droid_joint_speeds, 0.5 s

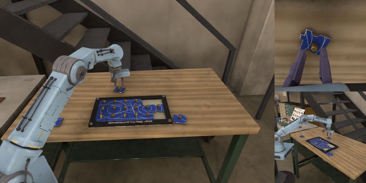R joints -22 53 5 54 -28 87 -61, 668 280 47, 0 2 -100, -88 48 1, 30. Torso joints 450. Base. Camera 178 -485 594, 54 63 -56, 75 -66 -3

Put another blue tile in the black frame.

[0.01, 0.05, 0.01, 0.02, 0.02, -0.08, 0.02, 0.58, 0.000, 0.000, 0.000, 0.000]
